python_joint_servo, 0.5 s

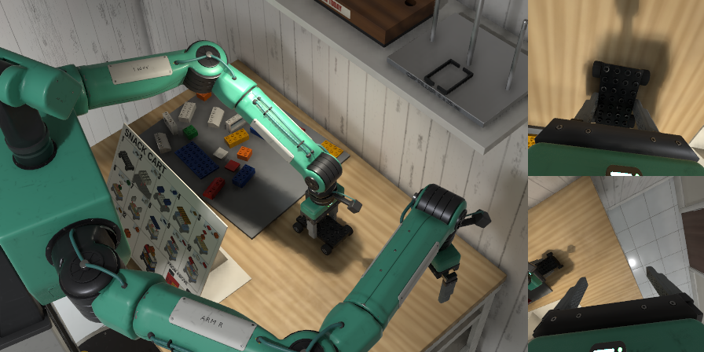R joints 97 55 -94 83 -86 92 -152, 655 -413 320, 0 0 -100, 0 -100 0, 110. L joints 79 3 -113 66 89 -64 -6, 624 -40 34, 0 0 -100, -95 -33 0, 63. Torso joints 728. Base. Camera 116 -1002 1580, 22 59 -78, 90 -42 -6
right.servo_j([1.691, 0.962, -1.639, 1.451, -1.508, 1.608, -2.654])
right.gripper.move(0.110)
left.servo_j([1.385, 0.060, -1.973, 1.159, 1.553, -1.119, -0.097])
left.gripper.move(0.063)
torso.move(0.728)
base.move(0.000, 0.000, 0.000)

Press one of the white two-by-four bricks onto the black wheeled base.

right.servo_j([1.692, 0.963, -1.639, 1.452, -1.508, 1.608, -2.654])
left.servo_j([1.389, 0.063, -1.970, 1.166, 1.554, -1.124, -0.095])
left.gripper.move(0.078)
